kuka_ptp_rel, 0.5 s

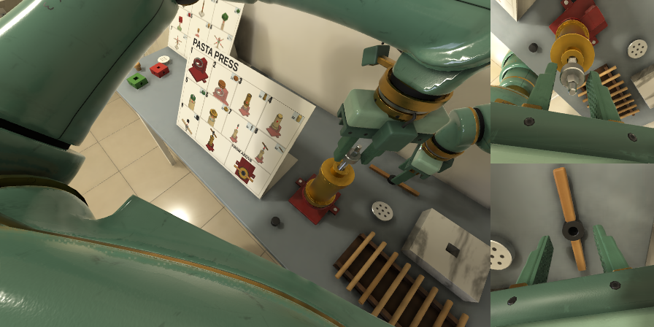R joints 88 38 -104 72 -114 81 -61, 562 -279 46, 0 0 -100, 96 -29 0, 50. L joints 113 1 -95 96 137 -101 -39, 382 -68 260, 0 0 -100, 30 -95 0, 37. Torso joints 329. Base. Camera 131 28 549, 46 21 -86, 42 -91 0

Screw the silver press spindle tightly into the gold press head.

L: PTP_REL {A1 10.98, A2 -2.12, A3 -10.97, A4 0.23, A5 4.87, A6 14.61, A7 48.96}
